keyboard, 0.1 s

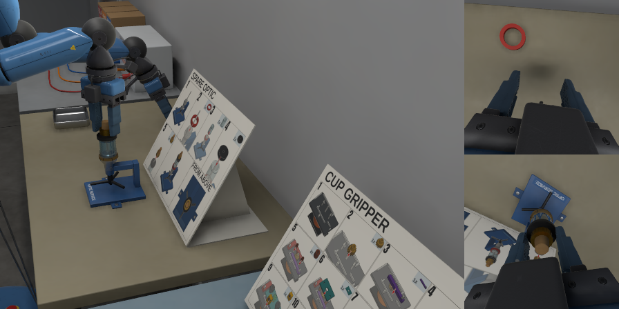R -292 524 1259, 0 100 0, -87 0 48, 42. L -190 640 1674, 41 91 9, 22 0 -98, 64. Base. Camera 702, 1 42 91, 100 -2 0

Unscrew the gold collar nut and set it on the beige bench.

R> e11
